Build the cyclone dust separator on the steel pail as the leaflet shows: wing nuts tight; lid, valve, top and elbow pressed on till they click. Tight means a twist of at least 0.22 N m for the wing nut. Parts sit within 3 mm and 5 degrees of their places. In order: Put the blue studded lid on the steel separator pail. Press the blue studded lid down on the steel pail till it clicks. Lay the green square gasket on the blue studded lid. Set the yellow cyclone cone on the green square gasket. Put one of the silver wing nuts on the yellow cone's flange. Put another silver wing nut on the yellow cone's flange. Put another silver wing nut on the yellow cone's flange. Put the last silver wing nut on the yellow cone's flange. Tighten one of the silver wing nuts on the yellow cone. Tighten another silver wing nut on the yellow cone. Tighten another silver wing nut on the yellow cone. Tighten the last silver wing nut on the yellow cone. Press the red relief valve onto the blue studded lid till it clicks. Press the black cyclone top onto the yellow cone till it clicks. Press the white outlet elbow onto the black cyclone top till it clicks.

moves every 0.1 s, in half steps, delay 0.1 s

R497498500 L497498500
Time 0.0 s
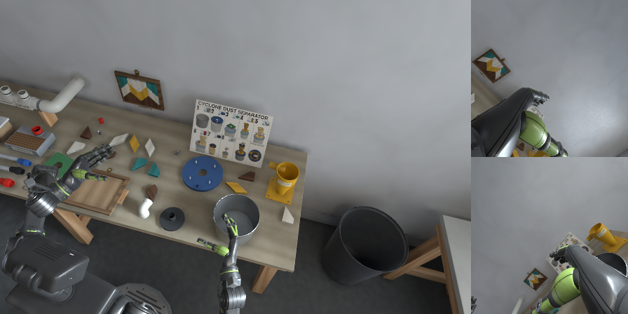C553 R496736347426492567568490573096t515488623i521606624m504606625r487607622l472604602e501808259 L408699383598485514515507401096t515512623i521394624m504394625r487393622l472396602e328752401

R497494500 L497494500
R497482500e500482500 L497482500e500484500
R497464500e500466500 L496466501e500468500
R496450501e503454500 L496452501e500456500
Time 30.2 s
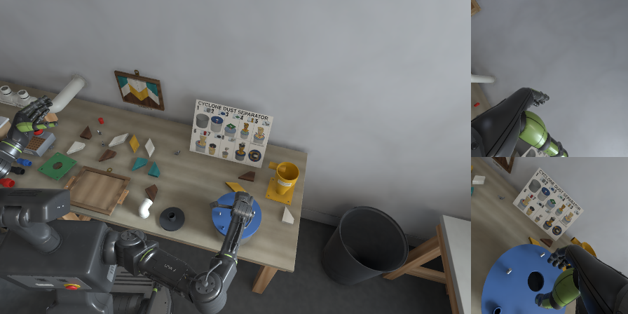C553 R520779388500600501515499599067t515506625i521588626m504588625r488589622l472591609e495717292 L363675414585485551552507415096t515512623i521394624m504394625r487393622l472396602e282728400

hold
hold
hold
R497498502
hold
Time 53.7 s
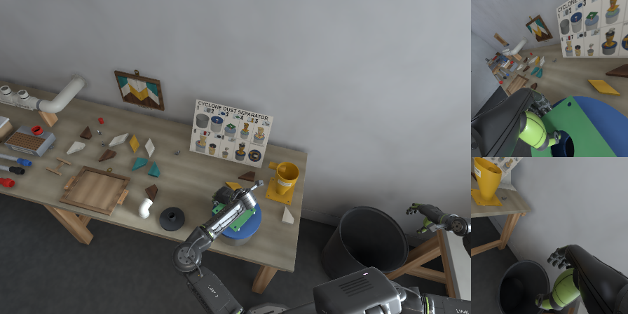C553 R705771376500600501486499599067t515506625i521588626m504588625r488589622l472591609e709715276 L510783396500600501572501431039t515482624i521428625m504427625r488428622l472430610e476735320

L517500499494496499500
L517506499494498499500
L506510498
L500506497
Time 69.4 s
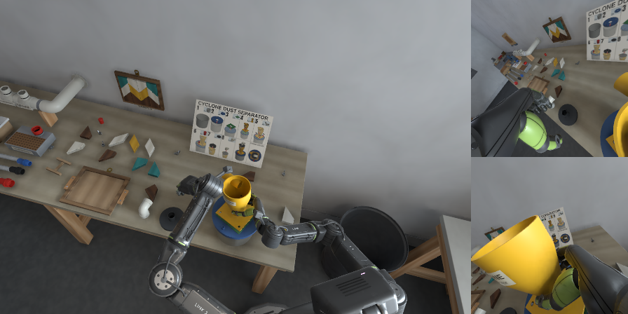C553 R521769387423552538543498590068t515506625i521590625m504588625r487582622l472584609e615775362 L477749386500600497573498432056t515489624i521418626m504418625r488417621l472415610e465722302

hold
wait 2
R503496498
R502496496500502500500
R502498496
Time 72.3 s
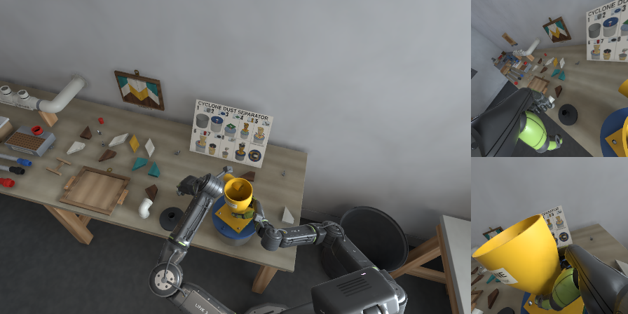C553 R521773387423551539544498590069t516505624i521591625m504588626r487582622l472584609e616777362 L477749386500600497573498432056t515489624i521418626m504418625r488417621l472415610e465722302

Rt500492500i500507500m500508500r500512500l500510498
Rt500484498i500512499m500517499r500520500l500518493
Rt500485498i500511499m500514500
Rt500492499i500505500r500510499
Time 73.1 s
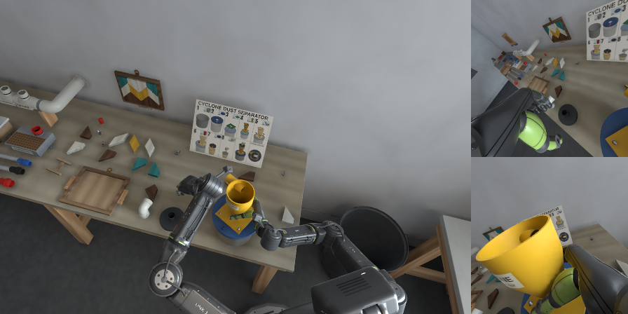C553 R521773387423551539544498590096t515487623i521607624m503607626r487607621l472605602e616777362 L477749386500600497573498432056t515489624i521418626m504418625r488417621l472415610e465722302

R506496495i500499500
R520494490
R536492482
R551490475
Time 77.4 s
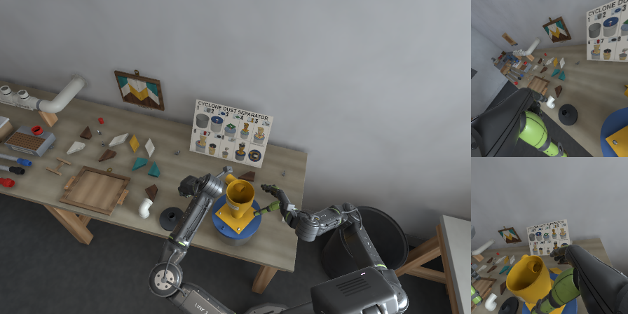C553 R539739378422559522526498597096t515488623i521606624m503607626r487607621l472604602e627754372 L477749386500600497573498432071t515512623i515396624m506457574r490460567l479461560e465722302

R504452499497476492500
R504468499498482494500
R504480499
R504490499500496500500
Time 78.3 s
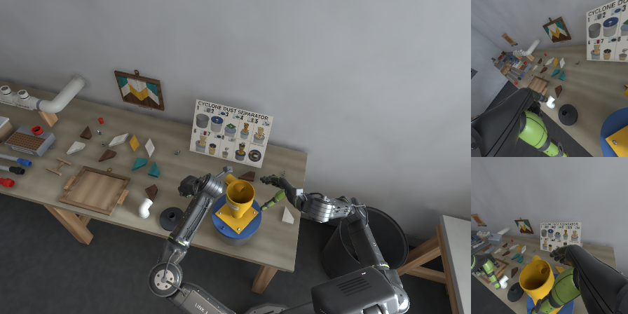C553 R539728377424565505506500600096t515488623i521606624m503607626r487607621l472604602e628746373 L477749386500600497573498432071t515512623i515396624m506457574r490460567l479461560e465722302

B502503497
B505510491
B509519484
B513528477
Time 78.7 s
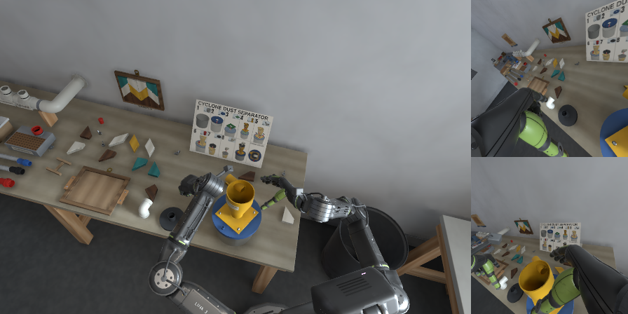C553 R540727378424564506507500600096t515488623i521606624m503607626r487607621l472604602e628746372 L477748387499600497572499431071t515512623i515396624m506457574r490460567l479461560e463722304

B517535471
B521542465
B524547460
B527552456
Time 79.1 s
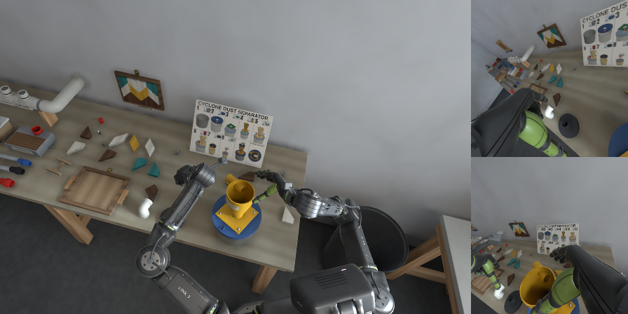C553 R532728385425565512516500599096t515488623i521606624m503607626r487607621l472604602e620746372 L471749399499600497566498425071t515512623i515396624m506457574r490460567l479461560e451722317

B529555453
B530558450
B531559449
B531560449
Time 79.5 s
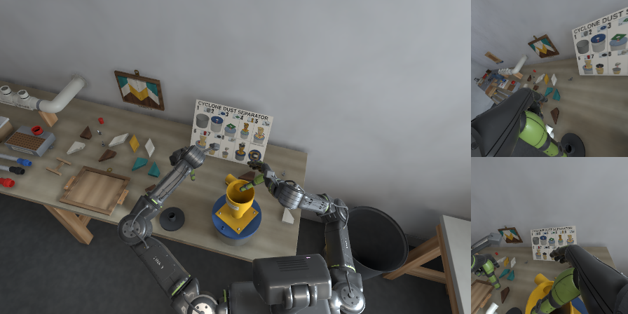C553 R523728397427565523529500596096t515488623i521606624m503607626r487607621l472604602e609746371 L465749420499600497555498417071t515512623i515396624m506457574r490460567l479461560e434722341

B530558451
B529555453
B527552455
B524547460
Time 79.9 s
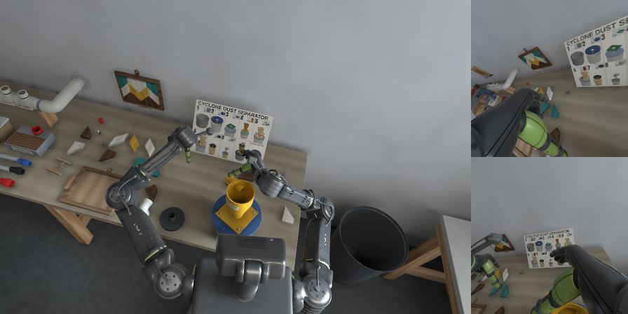C553 R515728411431565533543500590096t515488623i521606624m503607626r487607621l472604602e596746373 L460749442499600497542498409071t515512623i515396624m506457574r490460567l479461560e418722369

B521541465
B517534471
B513526477
B509518484
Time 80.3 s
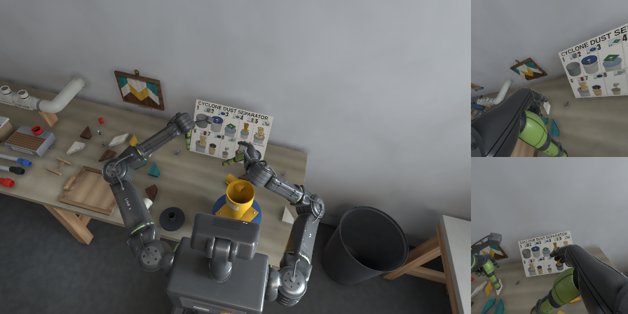C553 R511728422435565540553500585096t515488623i521606624m503607626r487607621l472604602e588746375 L460749459498600497532498405071t515512623i515396624m506457574r490460567l479461560e410721391

B504510492
hold
hold
hold
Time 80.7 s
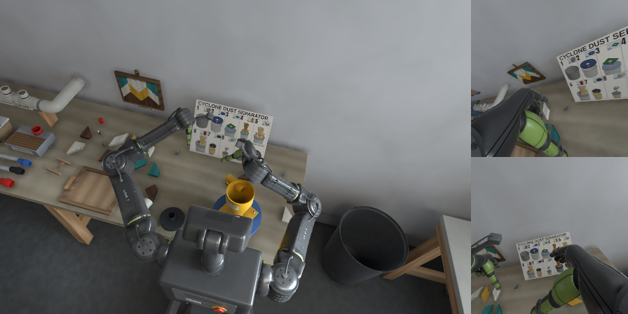C553 R510728425437565542555500583096t515488623i521606624m503607626r487607621l472604602e586746376 L461749463498600498529498404071t515512623i515396624m506457574r490460567l479461560e408721397

hold
hold
hold
hold
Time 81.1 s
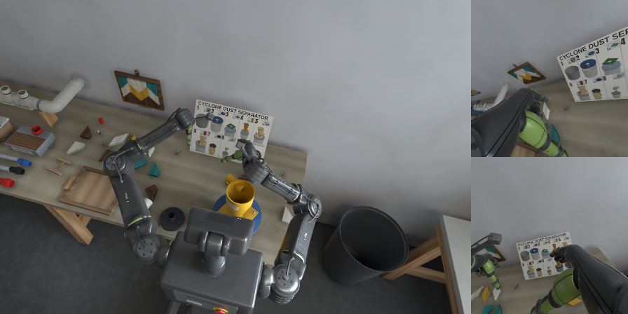C553 R510728425437565542555500583096t515488623i521606624m503607626r487607621l472604602e585746376 L461749463498600498529498404071t515512623i515396624m506457574r490460567l479461560e408722397

hold
hold
hold
L495514504502498496500t501497501i500503501r500500499
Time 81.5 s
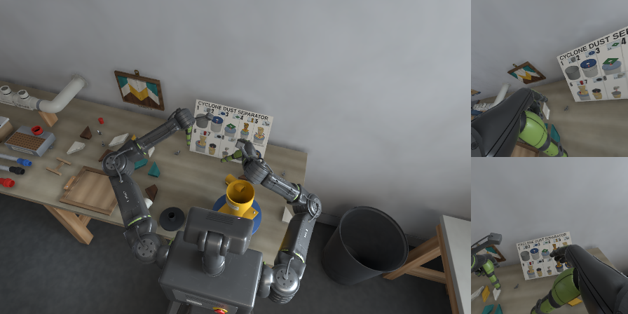C553 R510728425437565542555500583096t515488623i521606624m503607626r487607621l472604602e585746376 L461749463498600498529498404071t515512623i515396624m506457574r490460567l479461560e408722397

L487534513505494491500t501491503i500509503m500500498r500500498l500500499
L479558522509492485500t500496501i500505501m501500500r499500500l501500500
L474576528511490481500t500494500i500503500m500500501
R500498497 L472588532511488479500t500497500i500502499r500500501l500500501
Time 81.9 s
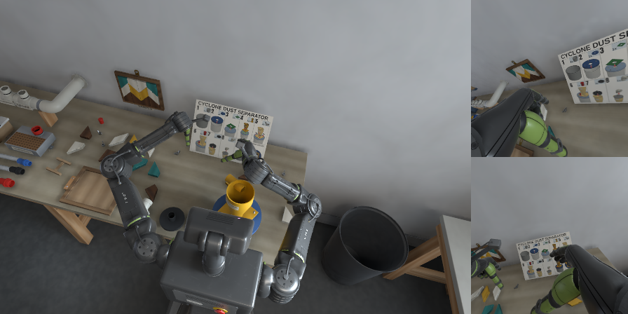C553 R510728425437565542555500583096t515488623i521606624m503607626r487607621l472604602e585746376 L458756466504600501533500406062t515506625i515403626m506457573r490460565l479461559e404726396

L469592535513486477500t500492499i500508499
L469594535514486476500t500490500i500510500e472544484
L469594535515486478500t499490500i499508500
L467594536514486479500t500489500i500506500
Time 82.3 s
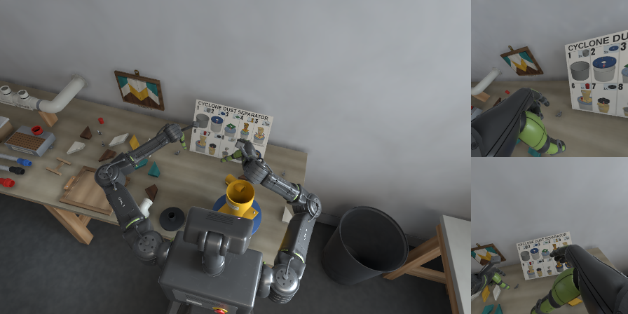C553 R510728425437565542555500583096t515488623i521606624m503607626r487607621l472604602e585746376 L452777475521597510542501409049t515498625i516411625m506457575r490460566l479461560e397737392

L467596536513486477500t500490500i500510500
L467596536514486476500t500491500i500511500
L466594534514486476500t500498500i500504500l500500499
L469586532514488479500t501486498i501515498m500500497r500500498l500500498
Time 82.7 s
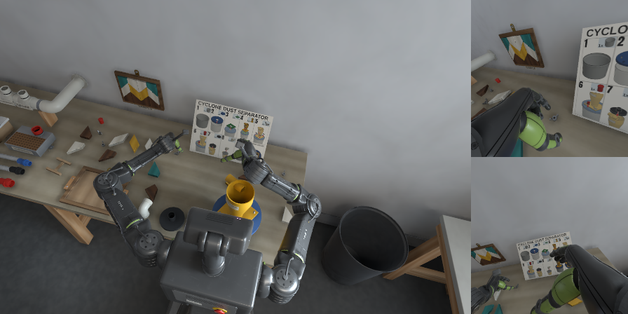C553 R510728425437565542555500583096t515488623i521606624m503607626r487607621l472604602e585746376 L446798483535591522551501414031t515485625i515422626m506457575r490460566l479461560e394748389

L477576529512488483500t500493500i500505500m500500499r500500499l501500500e511536501
L485556520510492487500i500504500m500500501
L491532512505494491500t499498501i499501501r500500501l500500501
L497514505503496495500t500497499i500504499m500500501
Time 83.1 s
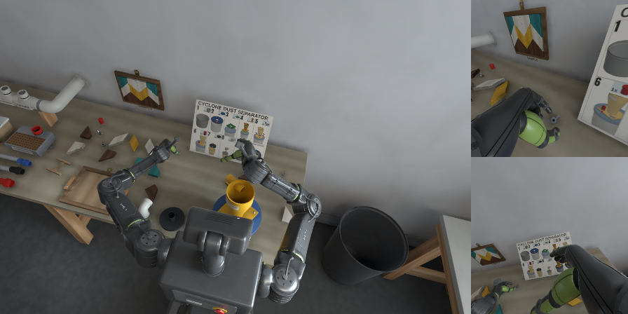C553 R510728425437565542555500583096t515488623i521606624m503607626r487607621l472604602e585746376 L441814490545583532557500418018t515477624i516430625m506457573r490460565l479461559e395756389

L498502501t501484496i502516496m500500498r500499498l500500498
Lt500499500i500501500m500499500r500499500l501500500
Lm500500501r500500501
Lm500500501l500500501
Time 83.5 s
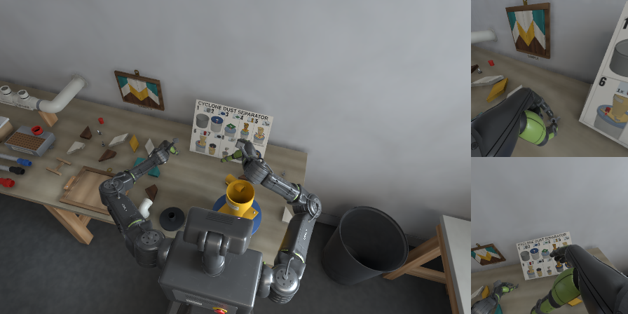C553 R510728425437565542555500583096t515488623i521606624m503607626r487607621l472604602e585746376 L440816491547582534559500419004t516467623i516440624m506457573r490459565l479461559e396757389

hold
L502500499
L497510502
L491520507
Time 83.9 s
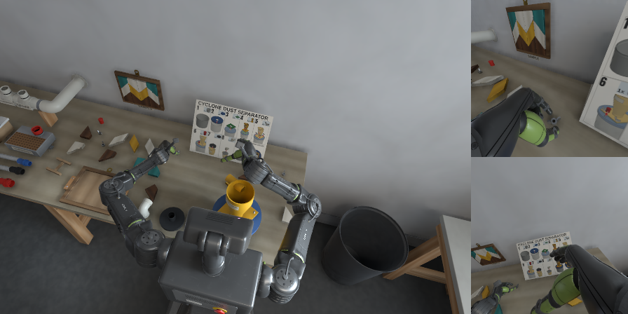C553 R510728425437565542555500583096t515488623i521606624m503607626r487607621l472604602e585746376 L440817491546582534559500419014t515474625i516433625m506457574r490460566l479461560e396757389

L487532510
L490538510
L495534504
L500522500
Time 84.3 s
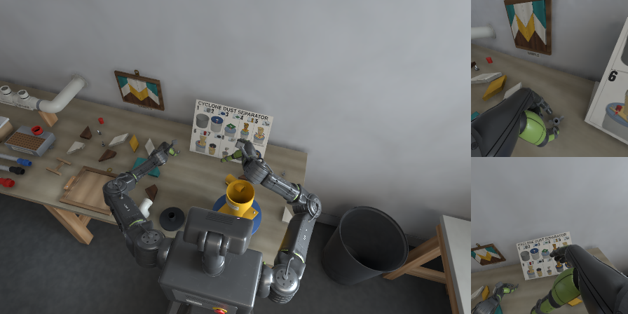C553 R510728425437565542555500583096t515488623i521606624m503607626r487607621l472604602e585746376 L438824493547582533558500419014t515474625i516433625m506457574r490460566l479461560e399761390

hold
L500500497
hold
Lt500494500i500504500
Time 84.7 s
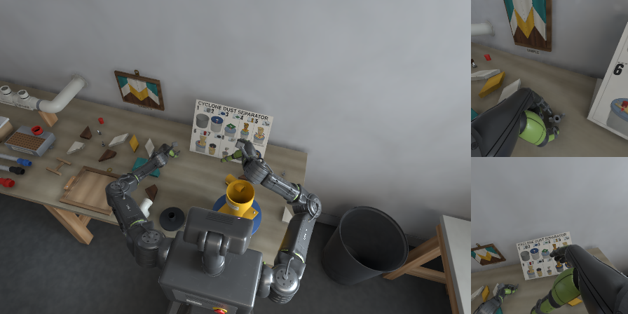C553 R510728425437565542555500583096t515488623i521606624m503607626r487607621l472604602e585746376 L437827494547582534559500419014t515474625i516433625m506457574r490460566l479461560e400762391

hold
Lt500494500i500505500
Lt500495500i500505500
Lt500495500i500505500
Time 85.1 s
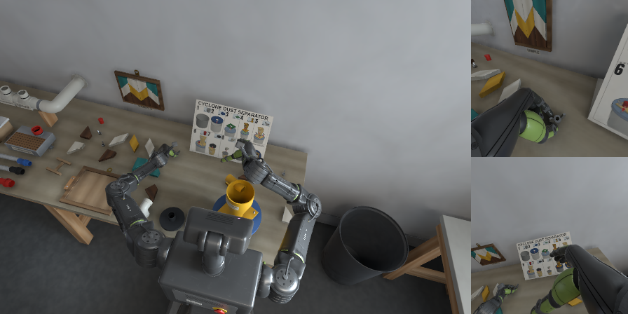C553 R510728425437565542555500583096t515488623i521606624m503607626r487607621l472604602e585746376 L437827494546582534559500419005t515468625i516438625m506457574r490460566l479461560e400762391

Lt500495500i500505500
Lt500495500i501505500
Lt500495500i501505500
Lt500495500i501505500
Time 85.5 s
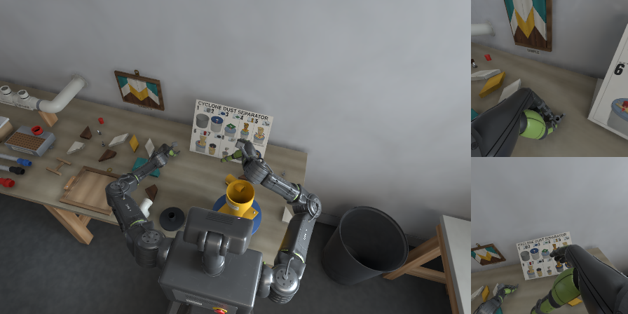C553 R510728425437565542555500583096t515488623i521606624m503607626r487607621l472604602e585746376 L437827494546582534559500419000t515462625i516444626m506457574r490460566l479461560e400762391

Lt501493498i501507498
Lt502480491i503520491m500500497r500500497l500500498
Lt504468483i506531482l501500497
Lt504465480i505533479m500500497r500500497
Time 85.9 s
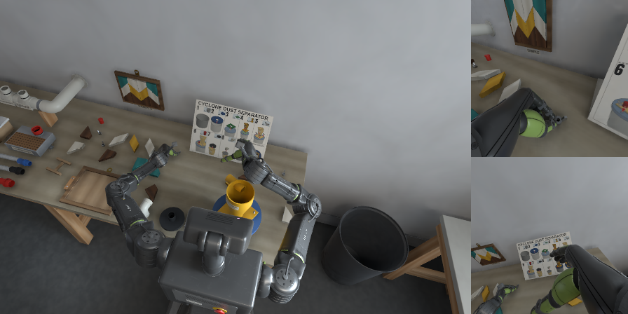C553 R510728425437565542555500583096t515488623i521606624m503607626r487607621l472604602e585746376 L437827494546582534559500419000t515459624i520447626m506457572r490460565l479461558e400762391

Lt507466481i504533479m500500497r500500497l501499497
Lm500500497r500500497
Li506533480m500500497r500500497l500500498
Lt511467482m500500497r500500497l500500498
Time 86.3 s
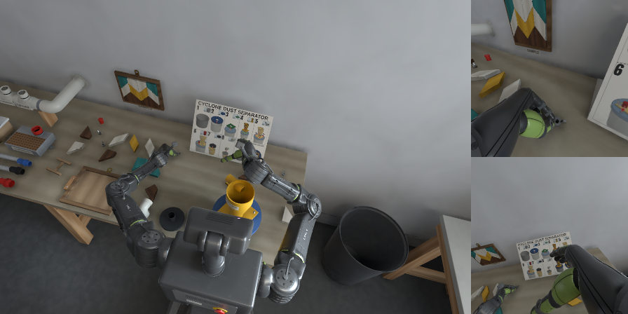C553 R510728425437565542555500583096t515488623i521606624m503607626r487607621l472604602e585746376 L437827494547582534559500419000t511458623i517447625m506457568r490460561l479460555e400762391

hold
Lm500500497r500499497l500499498
L502494496t511469483i506530482m500500497l500499498
L502480496t511472486i505527485
L502464499t510475489i504524488m500499498r499499499l500499499
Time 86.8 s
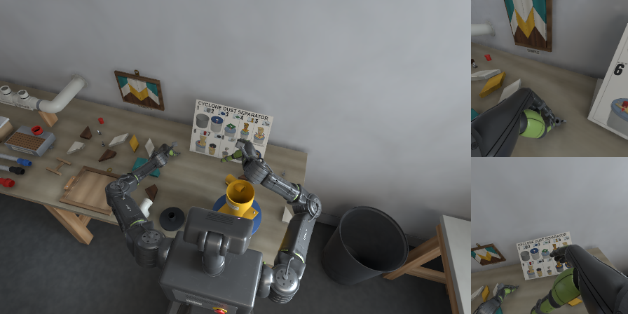C553 R510728425437565542555500583096t515488623i521606624m503607626r487607621l472604602e585746376 L437827493546582534559500419000t512458624i517447625m506456564r491459557l479459552e400762390

L503458498t510477489i504522489
L503466498t510478490i504521490m500499499r499499499
L503478498t510479491i504520491r500498499e498488501
L502488499i504519492e501490502
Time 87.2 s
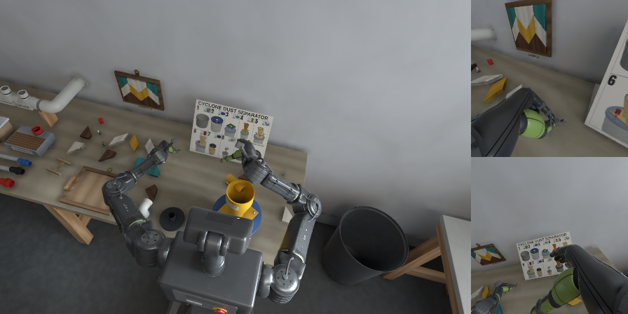C553 R510728425437565542555500583096t515488623i521606624m503607626r487607621l472604602e585746376 L437820494546582534559500419000t513459624i516447625m506455563r490458556l478458551e398759390

Lt509480492i504518492
Lt507480492
Lt506481492
Lt505481492
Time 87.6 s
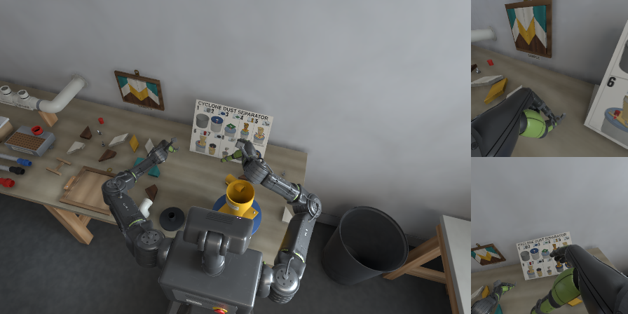C553 R510728425437565542555500583096t515488623i521606624m503607626r487607621l472604602e585746376 L437819494546582534559500419000t516459624i516446626m506455563r490457556l478458551e398758390

R502496496 L503494495500502500500
R502484496 L511490489500508500500i504518492
R502470496 L521484478500516500500
R502452496e494462505 L534478468500526500500
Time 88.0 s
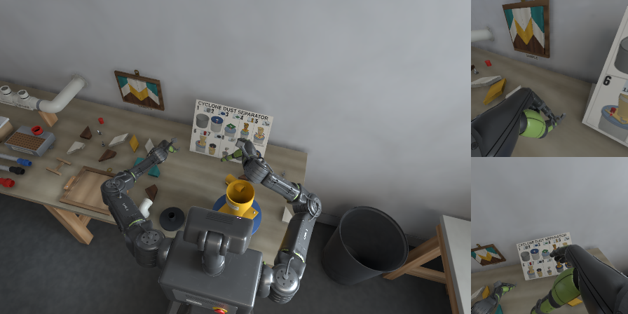C553 R510726425437565542555500583096t515488623i521606624m503607626r487607621l472604602e585745376 L439818492548582532555500417000t516459624i516446625m506455563r490457556l478458551e397758390

R502440496 L540474461501534502500
R502436496e502436496 L545472457501536502500
R502444496 L545474457500536500500
R502454496 L549472456502538499500t504482493
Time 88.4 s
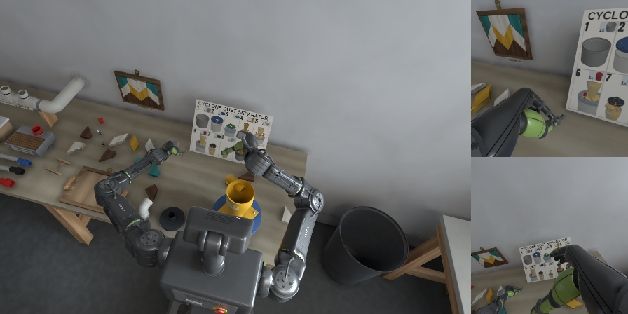C553 R510714425437565542555499583096t515488623i521606624m503607626r487607621l472604602e584735377 L447813484553582520534501406000t516459624i516446626m506455563r490457556l478458551e393754387

R502468496e499472496 L549470459502538499500e492476493
R500484497e506482495 L548472457500538500500
L548472457500538500500
L548474457500538500500
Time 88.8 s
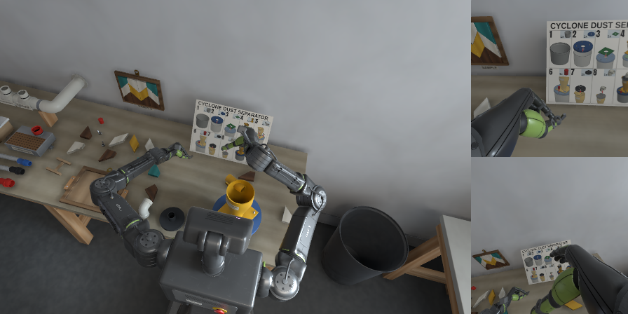C553 R510709425437565542555499583096t515488623i521606624m503607626r487607621l472604602e584728376 L457808475557582505507501400000t516459624i517446625m506455563r490457556l478458551e390750385

L548470457500538500500
L549472456500536500500
L549472456500536500500
L549472456500538500500
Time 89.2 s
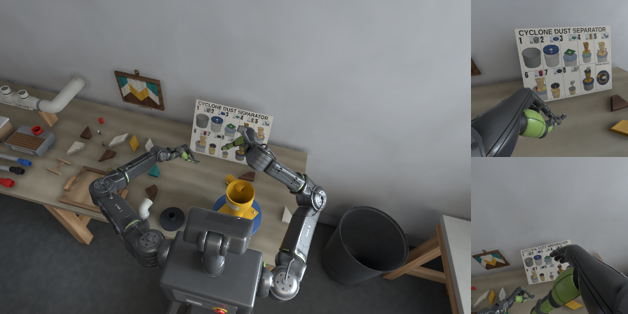C553 R510709425437565542555499583096t515488623i521606624m503607626r487607621l472604602e584728376 L467802465556582489480501402000t516459624i517446625m506455563r490457556l478458551e390750385

R503498498 L548472457500538500500
L549472459500538500500
L549472459500538500500e520496520
L549474456501536502500e519494518
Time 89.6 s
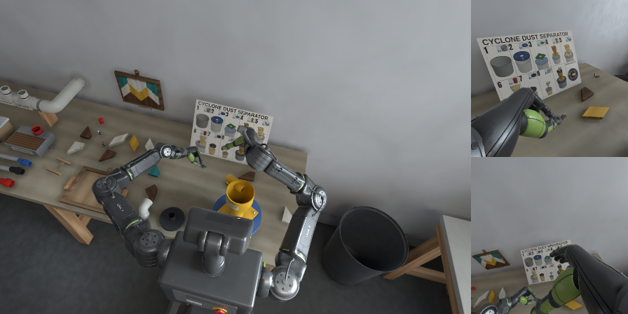C553 R510709425437565542555499583096t515488623i521606624m503607626r487607621l472604602e584728376 L477797456551582474453501412000t516459624i517446625m506455563r490457556l478458551e392751387

R502498496 L549472456501536502500
L549472456500538500500
L551470458502538499500
L551474458500536500500
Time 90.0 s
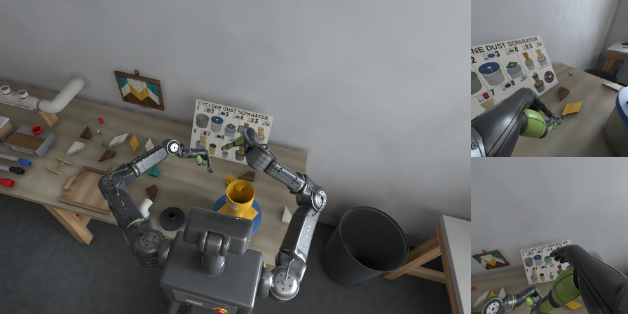C553 R510709425437565542555499583096t515488623i521606624m503607626r487607621l472604602e584728376 L487792446542582462431502428000t516459624i517446625m506455563r490457556l478458551e397750391

L551472458500536500500
L549472456500536500500
L551472455500536500500
L551474455500536500500e547490527
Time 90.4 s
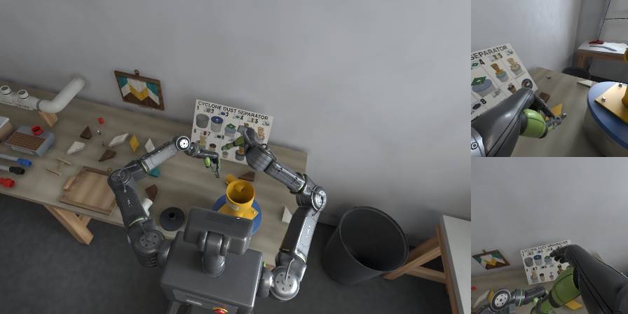C553 R510709425437565542555499583096t515488623i521606624m503607626r487607621l472604602e584728376 L497786437530583452414502449000t516459624i517446625m506455563r490457556l478458551e405751397

L551472455500538500500
L549472456500538500500
L549476456500536500500
L548478457500536500500
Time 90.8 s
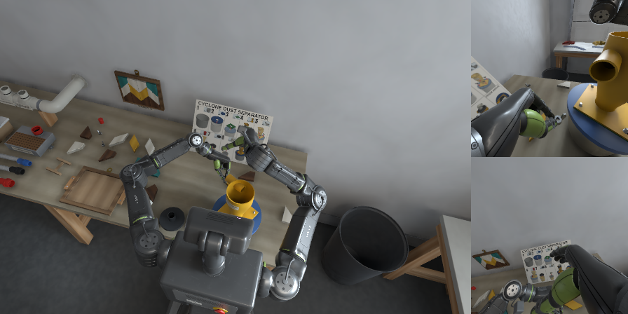C553 R510709425437565542555499583096t515488623i521606624m503607626r487607621l472604602e584728376 L507781428516582446403502474000t516459624i517446625m506455563r490457556l478458551e415749402

L545482460500536500500
L540486461500536500500t503481493
L539490462500536500500
L536494464500536500500
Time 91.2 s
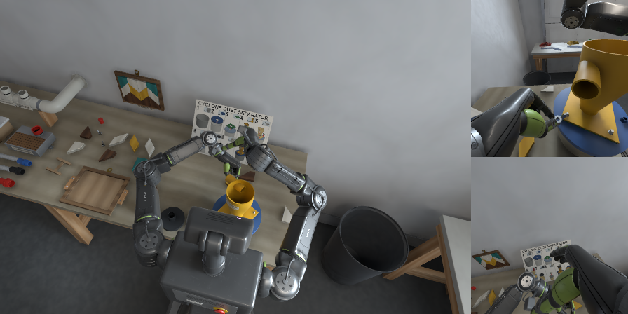C553 R510709425437565542555499583096t515488623i521606624m503607626r487607621l472604602e584728376 L516778419501583444400502501000t516459624i517446625m506455563r490457556l478458551e428748406

L534498466502538499500e566492509
L531500468502538499500
L529502469501536502500
L528506471500534500500
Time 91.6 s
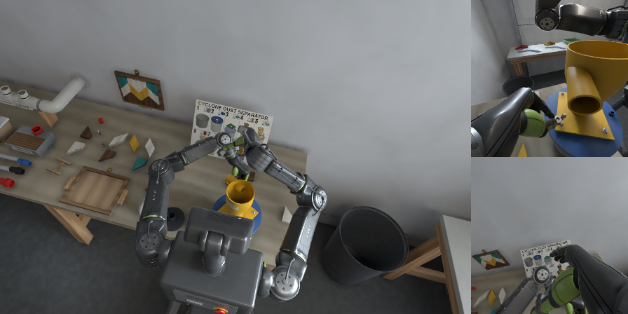C553 R510709425437565542555499583096t515488623i521606624m503607626r487607621l472604602e584728376 L522778413486583446404502529000t516459625i516446625m506455563r490457556l478458551e441747408

L523506471500532500500
L515506478500526500500
L510502487500516500500
L505500491500508500500
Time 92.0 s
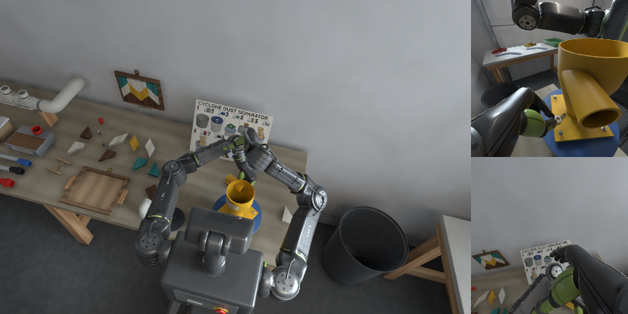C553 R511709425437565542555500583096t515488623i521606624m503607626r487607621l472604602e584728376 L526779408474583450412502548000t516459625i516446625m506455563r490457556l478458551e454748408

L501500494502504499500
hold
L499498498500500500500
hold
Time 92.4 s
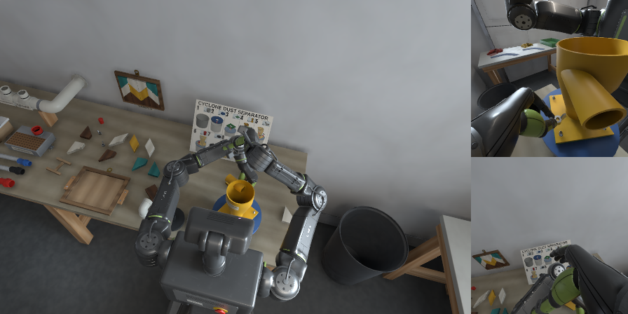C553 R510709424437565542555499583096t515488623i521606624m503607626r487607621l472604602e584728376 L526780408473583451414502551000t516459625i516446625m506455563r490457556l478458551e456748408

hold
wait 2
R498500497 L498498497
R496500498
hold
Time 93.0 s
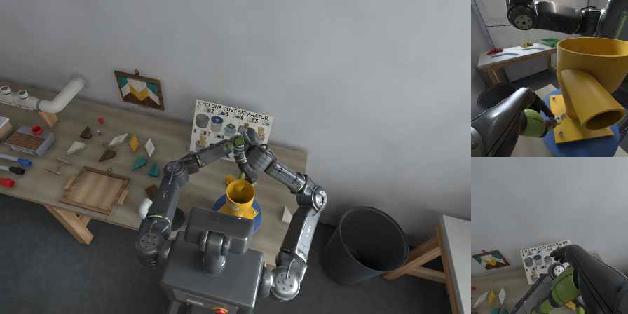C553 R510709424437565542555500583096t515488623i521606624m503607626r487607621l472604602e584728376 L526780408473583451414502551000t516459625i516446625m506455563r490457556l478458551e456748408

hold
L499498498
L497498500t502482493
L485498507498500497500
L474500513494500492500
L476508511494500492500
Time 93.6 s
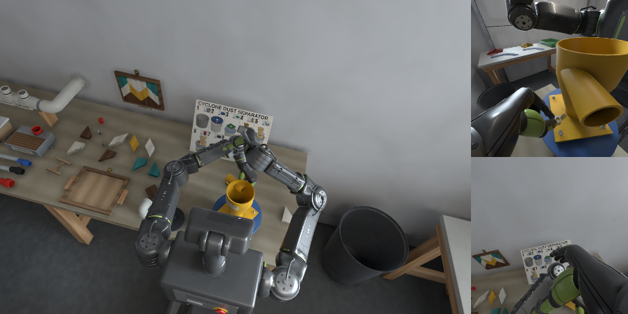C553 R510709425437565542555500583096t515488623i521606624m503607626r487607621l472604602e584728376 L525780408474583450414503551000t515459625i516446625m506455563r490457556l478458551e455748408

L484514505
L493510501499500498500
L497502500
hold
